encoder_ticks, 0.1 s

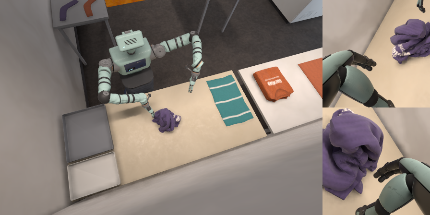R joints 108 42 -105 111 -146 67 -101, 494 -20 114, -1 0 -100, 97 24 -1, 62, tips 13 2 105, 18 76 105, 4 77 106. L joints 51 106 -32 112 129 -65 14, 458 356 283, 0 -1 -100, -86 51 0, 81, tips 13 10 103, 18 -89 104, 3 -89 105. Torso joints 230. Base. Camera 911 -134 1430, -30 16 -94, 39 92 3
3276,2522,858,3315,392,2806,896,62,13,2,105,18,76,105,4,77,106,2628,3257,1681,3326,3519,1306,2203,81,13,10,103,18,-89,104,3,-89,105,230,0,0,2048

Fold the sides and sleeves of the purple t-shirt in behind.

3239,2450,844,3260,336,2865,980,50,13,6,105,18,73,105,4,73,106,2628,3258,1682,3328,3520,1307,2204,81,13,10,103,18,-89,104,3,-89,105,230,0,0,2048
